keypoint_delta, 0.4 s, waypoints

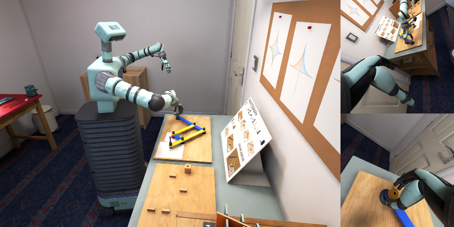R 25 680 1285, 0 100 -1, 60 0 80, 37, tips 13 15 104, 18 64 105, 3 64 105. L -63 462 1674, 0 100 0, -57 0 82, 81, tips 13 10 103, 18 -89 104, 3 -90 105. Base. Camera 734, -2 46 89, 100 5 0

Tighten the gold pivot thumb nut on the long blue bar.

R499500499518500496484500504t500500500i500500500m500500501 L500500500 B500500500
